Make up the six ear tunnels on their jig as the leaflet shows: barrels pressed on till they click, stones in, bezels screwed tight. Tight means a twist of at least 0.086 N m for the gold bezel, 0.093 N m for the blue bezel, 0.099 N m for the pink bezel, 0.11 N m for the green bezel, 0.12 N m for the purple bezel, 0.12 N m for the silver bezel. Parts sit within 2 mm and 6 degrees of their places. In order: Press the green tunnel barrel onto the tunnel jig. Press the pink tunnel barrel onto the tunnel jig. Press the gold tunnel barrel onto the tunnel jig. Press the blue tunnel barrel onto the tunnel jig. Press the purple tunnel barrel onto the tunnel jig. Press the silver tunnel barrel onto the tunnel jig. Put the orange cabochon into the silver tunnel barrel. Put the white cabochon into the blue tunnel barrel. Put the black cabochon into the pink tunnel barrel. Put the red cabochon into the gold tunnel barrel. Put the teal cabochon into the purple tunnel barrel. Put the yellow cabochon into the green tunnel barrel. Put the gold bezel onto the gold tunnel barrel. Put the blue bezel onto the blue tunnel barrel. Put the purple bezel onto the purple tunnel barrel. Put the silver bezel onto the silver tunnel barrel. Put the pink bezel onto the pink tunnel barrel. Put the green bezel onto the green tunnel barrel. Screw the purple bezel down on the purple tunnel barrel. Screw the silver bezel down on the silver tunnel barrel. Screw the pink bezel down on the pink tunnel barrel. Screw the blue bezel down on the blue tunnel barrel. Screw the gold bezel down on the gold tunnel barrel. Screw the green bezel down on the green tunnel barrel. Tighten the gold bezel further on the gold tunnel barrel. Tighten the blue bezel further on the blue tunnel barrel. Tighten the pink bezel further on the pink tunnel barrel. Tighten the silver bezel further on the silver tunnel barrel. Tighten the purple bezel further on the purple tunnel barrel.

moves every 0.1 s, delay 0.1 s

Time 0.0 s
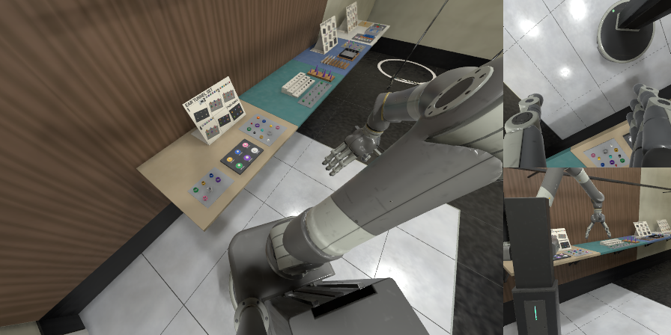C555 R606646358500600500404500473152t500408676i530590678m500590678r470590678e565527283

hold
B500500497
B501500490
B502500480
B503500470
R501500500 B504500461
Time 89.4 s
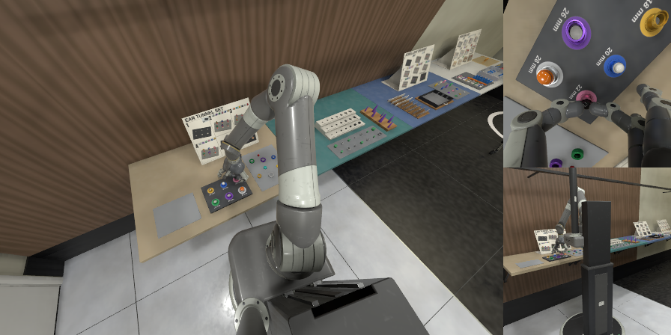C555 R477707376499600501412498547008t500483657i530595676m500514660r470596676e524556345

R501499501t500499500m500501500
Rt500497500m500502500
Rt500496500m500504500
Rt500493500i500506497m500507500r500505497
Ri500516491m500507500r500516491
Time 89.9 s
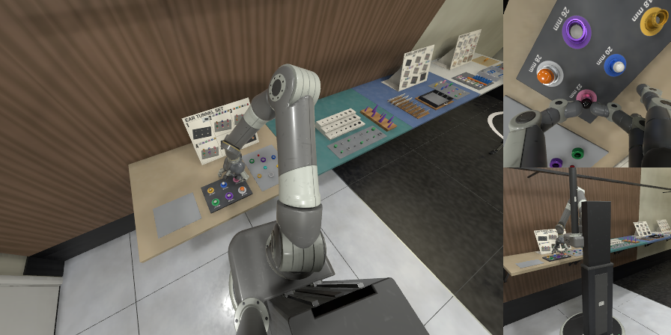C555 R477707376499600501412498547013t500480658i530595676m500516660r470596676e525556345

Ri500517491r500520488
Ri500516490r500519488
Ri500514490r500514490
R500497500i500512490r500509493
R500493500i500509493r500506495
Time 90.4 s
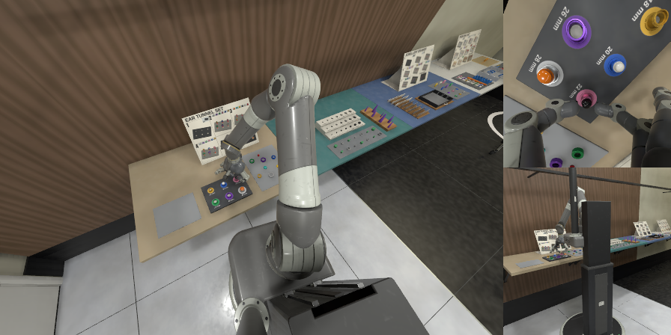C555 R477707376499600501412498547024t500475657i530617663m500522660r470620661e525556345

R500489500
R501486501i500503498
R507486509500498500500
R514488519500495500500t500504500m500496500
R522493530499492500500t500502500i500499501m500498499
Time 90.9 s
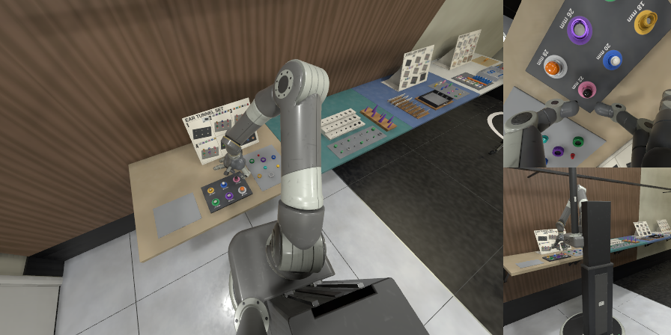C555 R479700379499600502411498545024t500475658i530625657m500522660r470624657e528553342

R528498537499490500500t500503499i500496504m500495498r500494505
R529500540500490500500t500499500i500499500m500499500r500501500
R529500540500490500500t500501499i500499500m500497499r500499501
R529500540500489500500t500502501i500502498m500499501r500503497
R529500540500489500500t500501500m500499500r500501499
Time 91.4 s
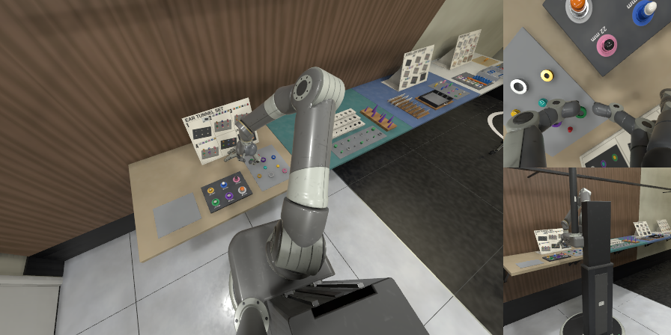C555 R494699400498600500404498527017t500477657i530623658m500518659r470623658e541559346

R529501540501490500500t500503499i500497503m500496499r500496504e520521509
R528503538501490500500t500501500i500501500m500499500r500501499
R524509532500491500500t500502499i500498502m500497499r500498502
R518515526500493500500t500501501i500502498m500502501r500502498
R510518515r500505496
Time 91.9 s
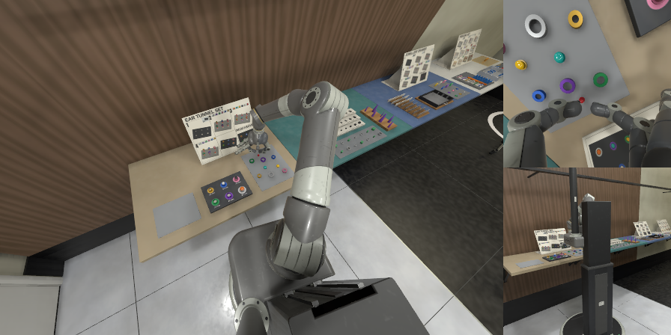C555 R509701420498600499400498508013t500480657i530623658m500515659r470620661e550571352

R504516506r500505496
R500511502
R499506502
hold
hold
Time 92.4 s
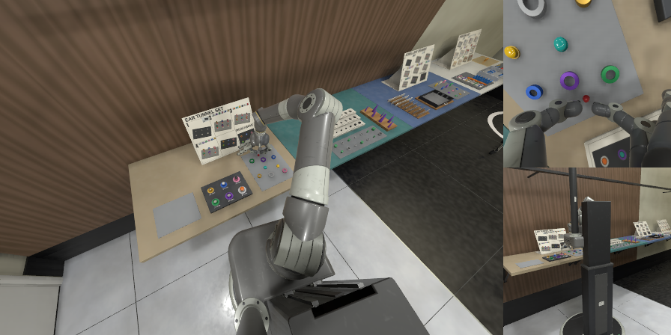C555 R511708423498600499400498506014t500480658i530624657m500517660r470623658e551578355

Rr500502498
R500500500
R500501500
R500505500501499500500
R500509500
R500511500
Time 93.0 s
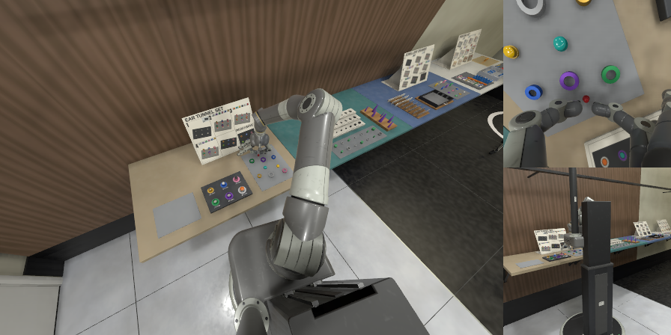C555 R511709423498600500400498506014t500480658i530624657m500517660r470623659e551578356

R500511501t500504500m500496501r500502498
R500508500t500505500
R500503500t500505500m500495500
Rt500504500m500494500
Rt500501500m500498500
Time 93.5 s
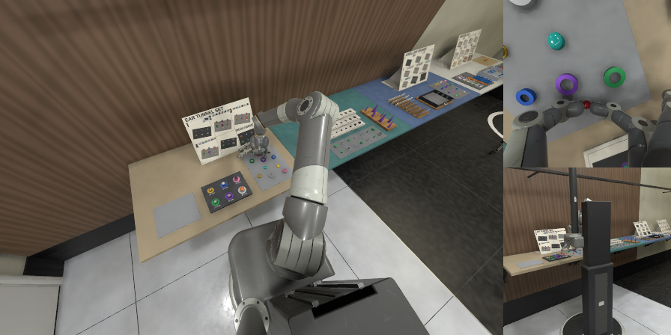C555 R511713423498600500400498506007t500484658i530624657m500514661r470622660e550581357

Rt500500499i500499501m500497498r500502498
Rt500501498i500494505m500496497r500499501
Ri500493506m500496497r500496503
Rt500503498i500492506m500496498r500495504
R500499500t500504498i500492506m500495498r500493505
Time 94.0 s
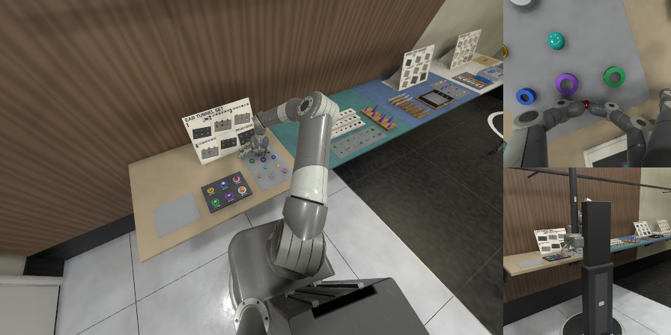C555 R511713423498600501400498506004t500484658i530620661m500512660r470620661e550581357

R500495500i500492506r500492506
R500488499i500492505r500492506
R497476496i500492505r500492505
R492467491501499499500i500492505r500494504
R481472481502497499500i500492505r500496503
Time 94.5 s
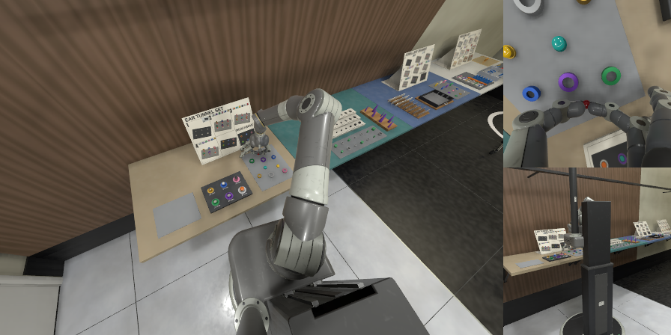C555 R510707422498600501400498505004t500485658i530608669m500512660r470609669e550577355

R469482471503495500500i500492505r500495503e492474488
R464491465503495500500i500492504r500498501
R464497464503495500500r500501499
R463500464503494500500r500500499
R463500464503494500500i500498501r500498501
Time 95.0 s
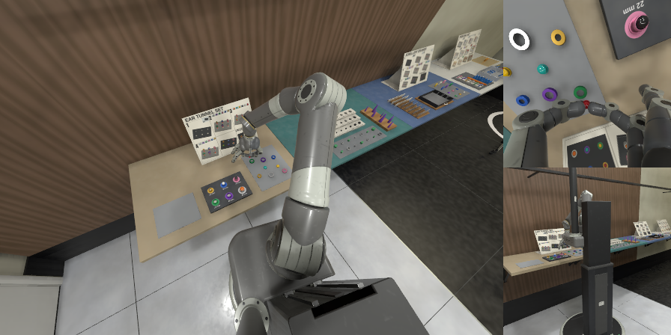C555 R494699407498600507400499497004t500485658i530597675m500512660r470604673e543562348

R464500463503495501500i500498501r500496502
R464500463503495501500r500495503e475487491
R463500463503495501500e472488491
R463500464503494501500e469488490
R464500464503494500500e467489489
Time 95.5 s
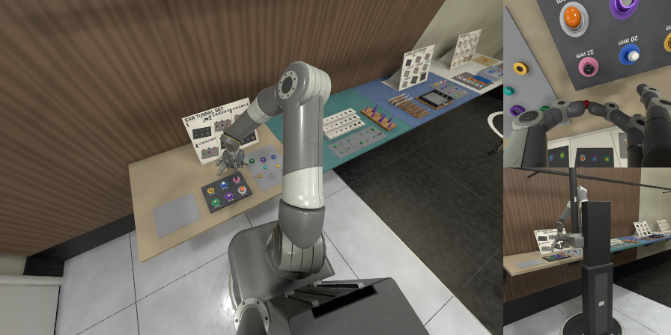C555 R474699387496599513401498487004t500485658i530595676m500512660r470599675e528554343

R464500464504495500500e466491487
R463500464504495501500e466492486
R464501464503495501500e466494486
R466502465503494501500e467496486
R469503468503495501500e470499488
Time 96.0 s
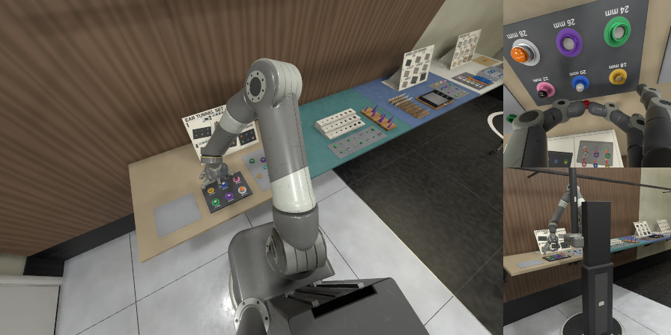C555 R453699367494598519403499477004t500485658i530595676m500512660r470598675e509549336

R477507476502496501500e475503493
R485511486502498501500e481507498
R492511496e488508502
R497507503
R499504504
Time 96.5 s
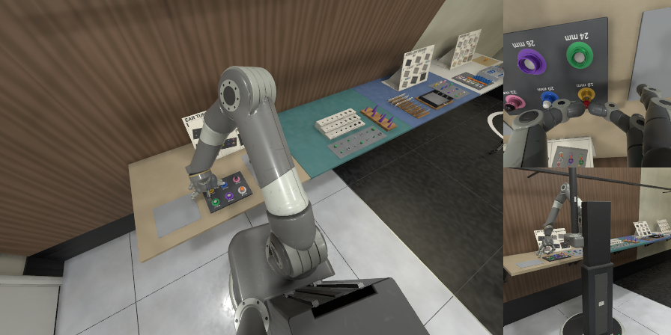C555 R442703356492597523404499471004t500485658i530595676m500512660r470598675e497551333

R500503502
R499501501500499500500
R500500501
hold
hold
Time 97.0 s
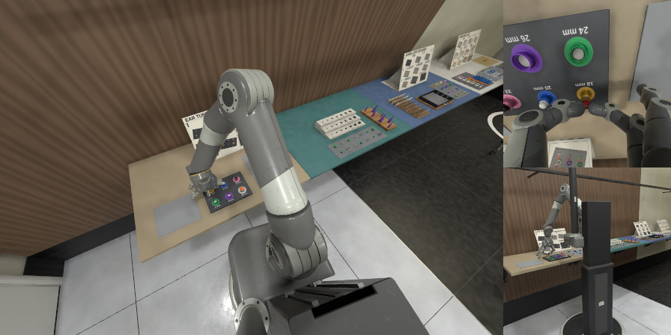C555 R441705357491597523405498470004t500485658i530595676m500512660r470598675e496552334

R500501500
R500503500
R500503500
R501502499
R501502498
